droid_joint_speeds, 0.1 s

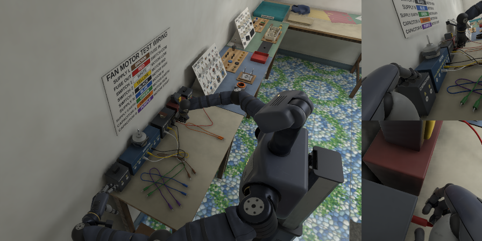R joints 60 54 -76 76 -127 70 -39, 620 -424 42, 43 31 -85, -17 -89 -42, 13, tips 17 27 107, 17 67 108, 6 43 74, -10 40 66, -21 39 59. L joints 64 32 -56 29 132 -85 -75, 638 242 152, -16 -58 -80, -44 76 -47, 96, tips 15 12 123, 21 -106 124, 4 -106 125, -13 -107 122, -28 -104 102. Torso joints 732. Camera 188 613 1166, 25 -67 -70, -93 -37 1

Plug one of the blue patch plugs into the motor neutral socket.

[-0.07, 0.43, 0.04, 0.64, -0.16, -0.02, 0.35, 0.86, 0.000, 0.000, 0.000, 0.000, 0.000, 0.000, 0.000, 0.000, 0.000, 0.000, 0.000, 0.000, 0.000, 0.000, 0.000, -0.04, 0.07, 0.01, 0.16, 0.01, 0.06, 0.06, 0.00, 0.000, 0.000, 0.000, 0.000, 0.000, 0.000, 0.000, 0.000, 0.000, 0.000, 0.000, 0.000, 0.000, 0.000, 0.000, 0.000]
